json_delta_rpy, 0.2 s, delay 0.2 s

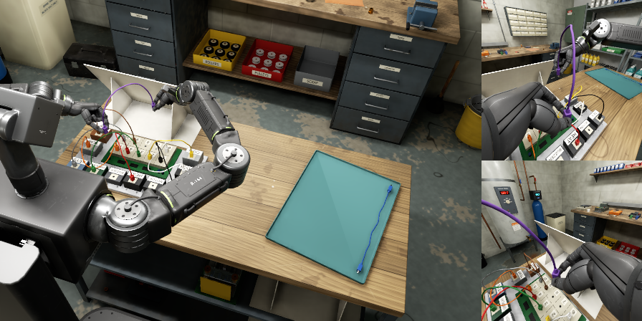R 594 -13 269, -31 59 -75, 88 47 0, 1, tips 14 29 105, 14 48 105, 5 38 53, -9 36 47, -18 35 43. L 441 93 270, -22 -63 -74, -94 34 -1, 1, tips 13 -30 104, 13 -49 105, 6 -38 52, -9 -36 47, -18 -35 43. Base. Camera -369 -569 1214, 65 17 -74, 30 -95 5

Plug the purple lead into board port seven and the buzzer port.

{"right": {"grip": 0.00}, "left": {"grip": 0.00}, "base": {"forward": 0.7, "left": 10.2, "turn_left": 0.0}}
